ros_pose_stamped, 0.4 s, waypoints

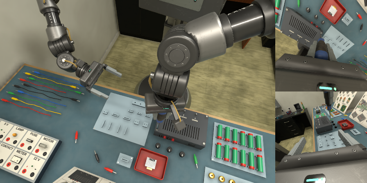R 512 -86 168, -11 96 -25, 99 12 0, 110. L 556 154 215, 0 0 -100, 55 -83 0, 29. Base. Camera 777 200 719, -45 -28 -85, -50 86 -2
right_pose: {position: {x: 0.5120, y: -0.0858, z: 0.1679}, orientation: {x: -0.527, y: -0.590, z: -0.405, w: 0.457}}
right_gripper: {position: 0.1097}
left_pose: {position: {x: 0.5556, y: 0.1542, z: 0.2145}, orientation: {x: -0.957, y: -0.289, z: 0.000, w: 0.001}}
left_gripper: {position: 0.0292}
base: {forward: 0.0000, left: 0.0000, turn_left: 0.000}

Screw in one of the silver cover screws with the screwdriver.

right_pose: {position: {x: 0.5125, y: -0.0855, z: 0.1674}, orientation: {x: -0.527, y: -0.590, z: -0.405, w: 0.457}}
left_pose: {position: {x: 0.5571, y: 0.1540, z: 0.2123}, orientation: {x: -0.992, y: 0.127, z: -0.001, w: 0.002}}
left_gripper: {position: 0.0001}
